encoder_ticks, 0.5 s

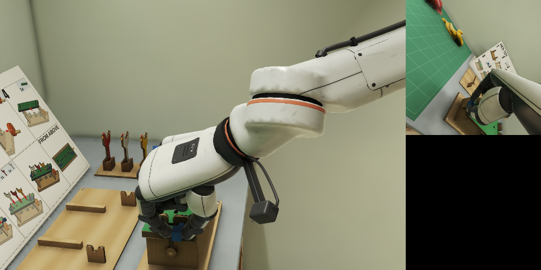R joints -29 -18 126 -57 54 22, 503 109 124, 10 -36 -93, 99 15 5, 0, tips 21 55 175, 22 89 178, 9 64 89, -15 61 79, -31 59 72. Torso joints 316. Base. Camera 301 630 534, 27 -87 -41, -96 -29 -1
1719,1842,3478,1395,2666,2303,0,21,55,175,22,89,178,9,64,89,-15,61,79,-31,59,72,316,0,0,2048

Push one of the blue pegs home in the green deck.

1723,1843,3478,1398,2662,2300,0,22,60,174,23,83,176,9,64,89,-15,61,79,-30,59,73,316,0,0,2048
